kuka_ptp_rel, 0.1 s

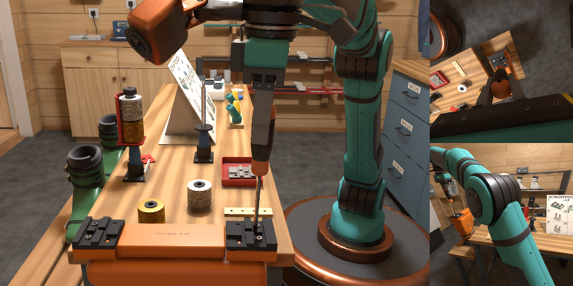R joints 11 26 48 -2 105 68, 864 -170 1118, -1 -3 -100, 98 17 -1, 31. Camera 1338 -55 1292, -87 -33 -37, -36 93 1

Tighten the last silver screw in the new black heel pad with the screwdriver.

PTP_REL {A1 -0.11, A2 0.01, A3 -0.02, A4 -0.12, A5 -0.16, A6 -11.52}
GRIP(21.5)
